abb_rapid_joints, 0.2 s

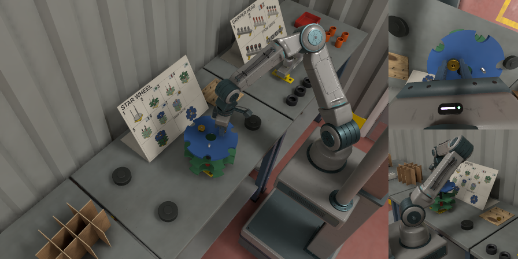R joints 23 44 82 110 -47 70 -127, 432 246 208, 0 -1 -100, -38 93 0, 29. Torso joints 557. Base. Camera -12 969 1308, 38 -47 -80, -76 -65 1
MoveAbsJ [23.5,43.8,81.7,110.3,-46.7,70.3,-126.9], vmax, fine, tool0;
g_MoveTo 29.1;
Set_torso [556.8];
Set_base [0.0,0.0,0.0];

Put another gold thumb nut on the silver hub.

MoveAbsJ [22.3,40.5,77.8,110.5,-43.4,67.1,-112.4], vmax, fine, tool0;
g_MoveTo 0.0;
